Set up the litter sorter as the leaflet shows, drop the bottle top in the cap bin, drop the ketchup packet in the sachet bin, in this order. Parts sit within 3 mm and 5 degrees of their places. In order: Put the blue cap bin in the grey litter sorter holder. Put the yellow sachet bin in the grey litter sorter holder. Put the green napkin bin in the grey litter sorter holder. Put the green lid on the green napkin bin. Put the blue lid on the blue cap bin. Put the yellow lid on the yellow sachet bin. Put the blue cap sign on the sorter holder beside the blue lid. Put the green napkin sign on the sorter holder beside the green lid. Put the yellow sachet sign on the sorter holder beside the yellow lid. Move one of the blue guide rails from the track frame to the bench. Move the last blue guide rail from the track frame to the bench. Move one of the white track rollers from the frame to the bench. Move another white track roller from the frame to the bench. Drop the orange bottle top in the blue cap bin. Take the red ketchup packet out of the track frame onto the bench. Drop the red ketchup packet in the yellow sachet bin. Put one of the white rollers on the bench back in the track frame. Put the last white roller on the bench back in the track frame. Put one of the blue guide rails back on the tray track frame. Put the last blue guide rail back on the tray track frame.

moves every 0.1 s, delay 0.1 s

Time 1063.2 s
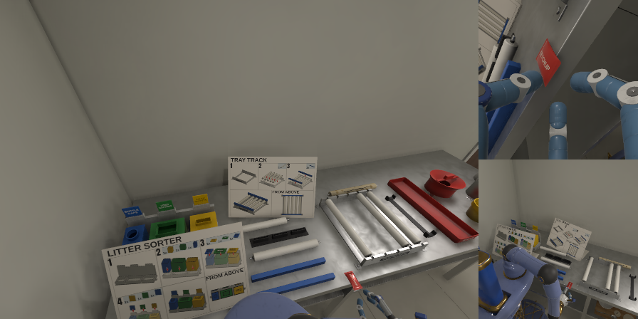C537 R607707315479535591508594466034t500474646i521512646m479512646e608605260

R496504516500501501500
R496504516
R496503515
R497502512
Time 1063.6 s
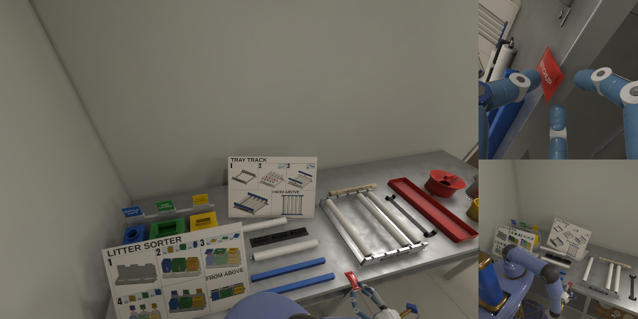C537 R606708322480534592507594466036t500474646i522513646m477513647e608606263

R498501508
R499500505
hold
hold
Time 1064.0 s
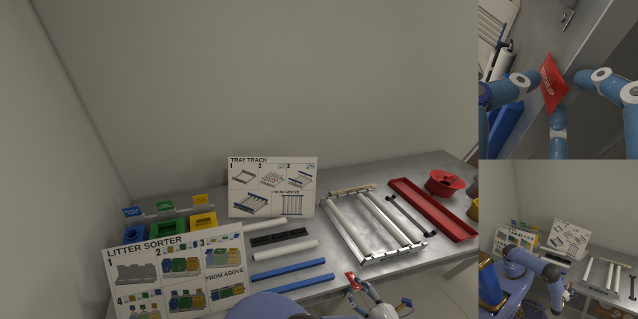C537 R605709324480535592507594466036t500474646i522513646m477513647e609606264

Rt500503500i498499500m503499500
Rt500509500i493496500m508496500
Rt500503500i499499500m502499500
Rt500505498i493496497m507496497
Rt500502500i498499500m502499500
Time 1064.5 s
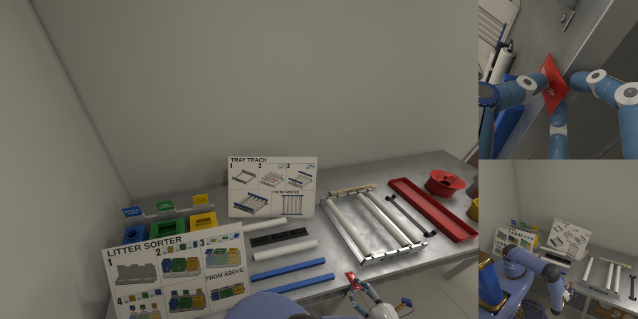C537 R605709324480535592507594466026t500479646i518510646m482510646e609606264

Rt500504501i497498501m503498501
hold
Rt500504500i497498500m503498500
Rt500506498i493496497m507496497
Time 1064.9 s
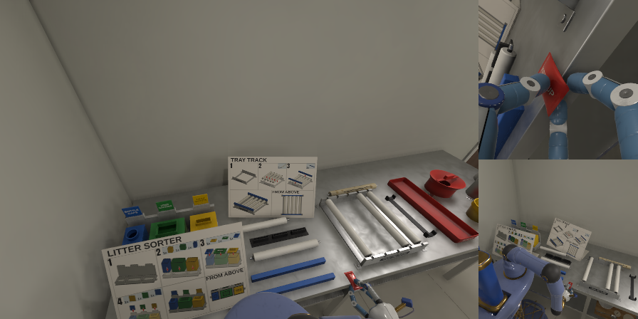C537 R605709324480535592507594466018t500483647i515509647m485509647e609606264

Rt500511495i486492493m514492493
Rt500509496i489494494m511493494
Rt500510495m508494495
Rt500510495i493494495m507494495
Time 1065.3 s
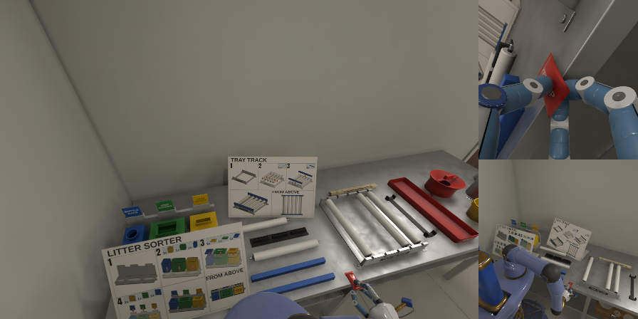C537 R605708324480535592507594466006t500486646i507506643m493506644e609606264

Rt500511495i492494495m508493495
R500500500t500512494i491493494m509493494
R500497500t500513494i490493494m510492493
R500494499i490492493m511492492
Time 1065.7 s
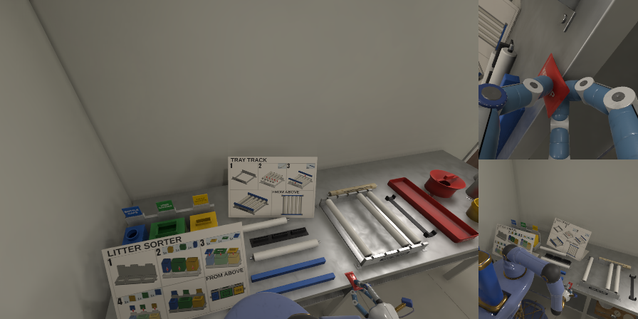C537 R605708324480535592507594466004t500486646i506505643m494505643e608606264

R501490498t500514493i489492493
R501487498t500514493m512492492
R500486498
R500487498
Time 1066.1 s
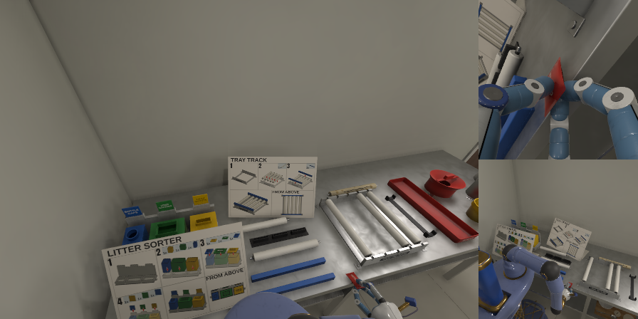C537 R606702323480535592507594466003t500487646i506505643m494505643e607601264

Ri489492492
R500498500
R500499500
hold
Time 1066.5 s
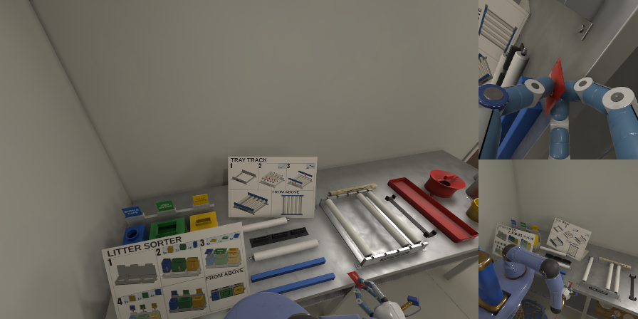C537 R606701323480535592507594466003t500487646i506505643m494505643e607599264

R500500500501500500500
R500500500
R497494502499498499500
R493484506498494499500
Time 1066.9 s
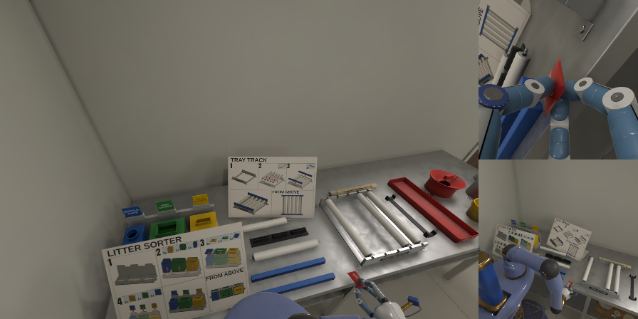C537 R605700323479535591508594466003t500487646i506505643m494505643e606598264

R485477515496488499500
R475474525493481498500
R467474531491476496500
R463476533491473495500
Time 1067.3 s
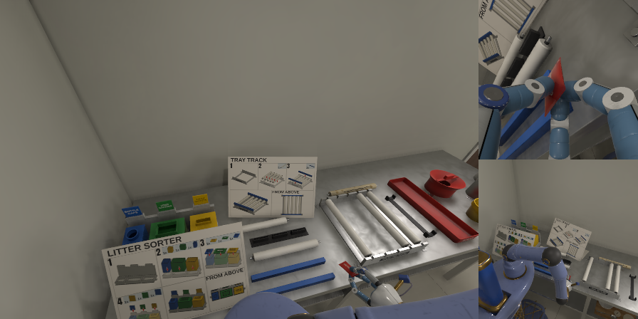C537 R595690332458544580521590461003t500487646i506505643m494505643e600584277

R462478533491472494500
R461480532491471493500
R459481531492470492500
R457483530494470491500
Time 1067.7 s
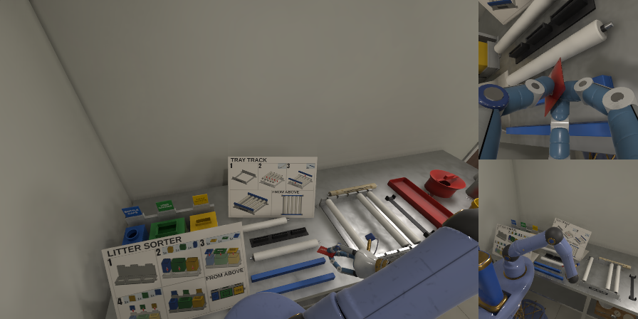C537 R574680347434560545550580466003t500487646i506505643m494505643e587571297

R457483528495470490500
R457482527495471490500
R456482525496471489500
R454484524498471489500
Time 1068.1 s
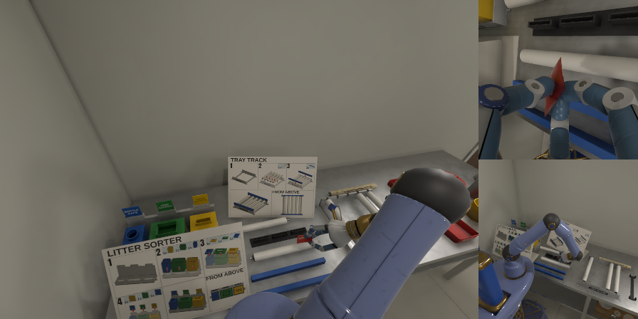C537 R558674356432572514570570485003t500487646i506505643m494505643e570564310

R454485522499471489500
R455486521500471489500
R453486518502471489500
R451486515503471489500
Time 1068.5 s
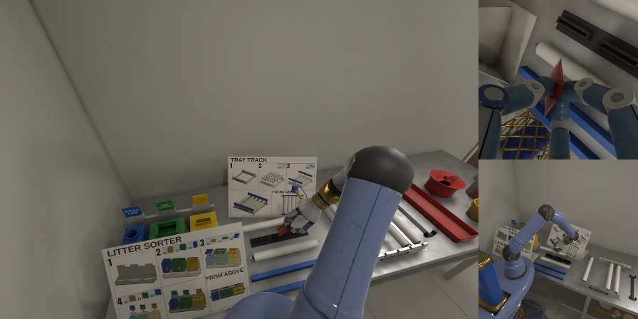C537 R538668365445583487580556520003t500487646i506505643m495505643e553560318

R449487514504471490500
R448487515505471490500
R449487514506471491500
R450488511508471491500
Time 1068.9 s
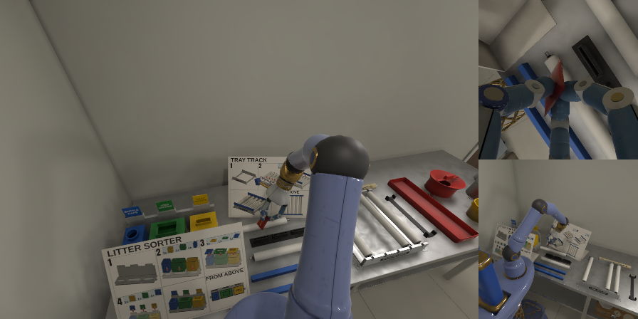C537 R516663371468591474570542557003t500488646i506505643m495505643e536558322

R450488509509471492500
R448488507509471493500
R446489505510471495500
R446490503511471496500
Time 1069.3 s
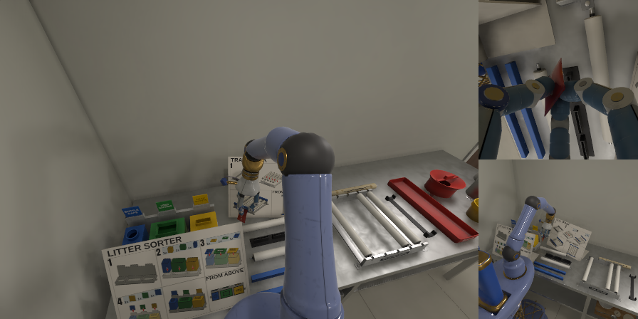C537 R494658374489597477541525588002t500488646i506505643m495505643e522557321

R446490500511471497500
R447490499511471498500e479498494
R450492498511473499500e482499494
R455495496510476500500
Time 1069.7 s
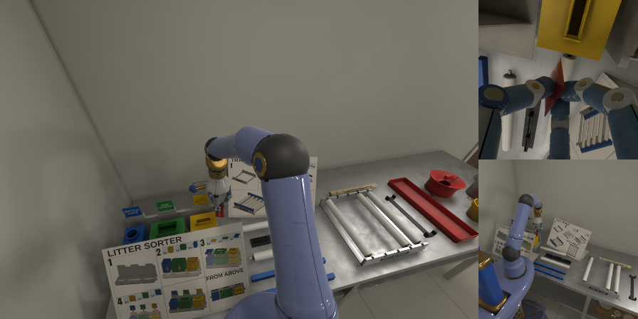C537 R472654374500600492500508600003t500488646i506505643m495505643e512556319

R464499496508481501500
R475504496505487501500
R486505497503492501500
R494502499
